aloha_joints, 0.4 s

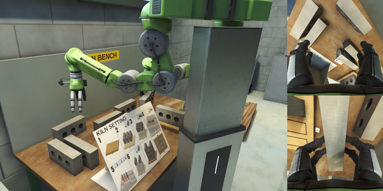R joints -19 28 32 37 41 -119 14, 602 -19 148, -1 0 -100, 71 71 -1, 43, tips 19 -29 146, 18 30 146, -18 30 146, -18 -29 146. L joints 49 -20 90 44 118 151 -128, 351 504 261, 0 0 -100, 96 -28 0, 126, tips 18 74 147, 18 -74 147, -18 -74 147, -18 74 147. Torso joints 759. Base. Camera -661 583 681, 85 -39 -35, -40 -91 3
[0.854, -0.353, 1.566, 0.776, 2.056, 2.632, -2.226, 1.00, 0.018, 0.074, 0.147, 0.018, -0.074, 0.147, -0.018, -0.074, 0.147, -0.018, 0.074, 0.147, -0.328, 0.491, 0.553, 0.639, 0.707, -2.081, 0.252, 0.34, 0.019, -0.029, 0.146, 0.018, 0.030, 0.146, -0.018, 0.030, 0.146, -0.018, -0.029, 0.146, 0.759, 0.000, 0.000, 0.000]

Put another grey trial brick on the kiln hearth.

[0.857, -0.358, 1.567, 0.781, 2.058, 2.631, -2.227, 1.00, 0.018, 0.074, 0.147, 0.018, -0.074, 0.147, -0.018, -0.074, 0.147, -0.018, 0.074, 0.147, -0.328, 0.489, 0.577, 0.638, 0.724, -2.108, 0.268, 0.22, 0.018, 0.004, 0.132, 0.018, -0.018, 0.121, -0.018, -0.018, 0.121, -0.018, 0.016, 0.123, 0.760, 0.000, 0.000, 0.000]
